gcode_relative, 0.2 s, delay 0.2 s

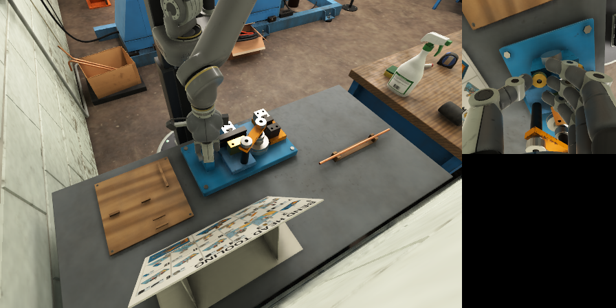R 542 -132 128, 0 0 -100, -94 34 0, 22, tips 0 -22 176, 30 18 177, 0 23 179, -30 16 177. Base. Camera 967 -287 729, -51 29 -81, 47 88 2

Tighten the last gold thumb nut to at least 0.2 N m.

G91 G1 X0.5 Y0.6 Z1.6 A0.0 B-0.1 C4.0 S7.6
M100 (thumb) 0.0 -5.0 2.0
M100 (middle) 0.0 5.0 2.2
M100 (ring) 0.0 -1.5 0.0
